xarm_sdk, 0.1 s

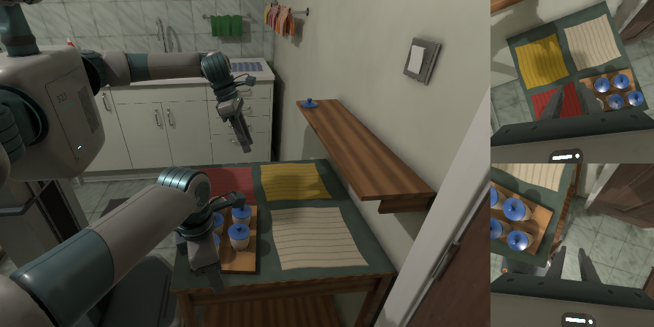R 484 -359 909, 14 2 -99, 17 -98 0, 32. L 586 51 1011, 33 -8 -94, -21 -98 1, 42. Base. Camera 525 -715 1437, 6 84 -54, 100 -8 -2
right.set_servo_cartesian([483.6, -358.6, 908.9, 180.0, -8.1, 10.0])
right.set_gripper_position(211)
left.set_servo_cartesian([586.0, 50.8, 1010.5, 179.5, -19.6, -11.8])
left.set_gripper_position(278)
base.move(0.0, 0.0, 0.0)

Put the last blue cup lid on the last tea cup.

right.set_servo_cartesian([483.5, -358.8, 908.8, 180.0, -8.1, 10.0])
left.set_servo_cartesian([620.8, 97.3, 1042.6, 179.9, -19.2, -7.9])
